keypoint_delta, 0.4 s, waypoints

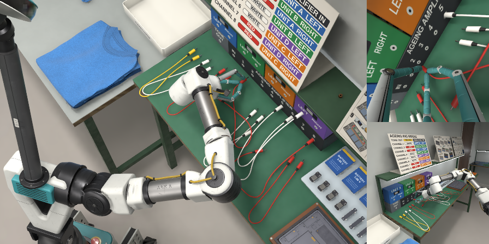R 44 1797 1076, 62 64 45, -52 77 -38, 12, tips 0 -24 200, 7 0 197, -6 1 197. Base. Camera 1829, -8 89 46, 100 9 0

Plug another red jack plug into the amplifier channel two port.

R511498513506500492499507490t500500500i485499495m515498494 B500500500
